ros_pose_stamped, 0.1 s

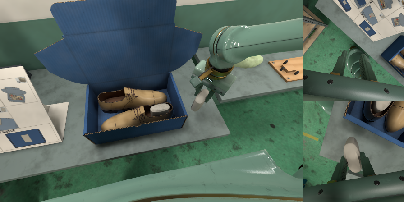R 362 -251 145, 1 0 -100, 79 61 1, 30. L 234 456 357, 17 1 -99, 48 -87 8, 30. Base. Head -12 57. Camera 119 -14 554, 53 -11 -84, -20 -98 0
right_pose: {position: {x: 0.3622, y: -0.2505, z: 0.1452}, orientation: {x: 0.440, y: 0.898, z: 0.002, w: 0.002}}
right_gripper: {position: 0.0298}
left_pose: {position: {x: 0.2345, y: 0.4560, z: 0.3567}, orientation: {x: 0.964, y: 0.253, z: 0.084, w: 0.017}}
left_gripper: {position: 0.0301}
base: {forward: 0.0000, left: 0.0000, turn_left: 0.000}
head: {pan: -0.202, tilt: 1.000}

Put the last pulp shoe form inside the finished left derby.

right_pose: {position: {x: 0.3641, y: -0.2427, z: 0.1818}, orientation: {x: 0.459, y: 0.888, z: 0.002, w: 0.002}}
right_gripper: {position: 0.0259}
left_pose: {position: {x: 0.2346, y: 0.4560, z: 0.3570}, orientation: {x: 0.964, y: 0.253, z: 0.084, w: 0.017}}
head: {pan: -0.205, tilt: 0.998}
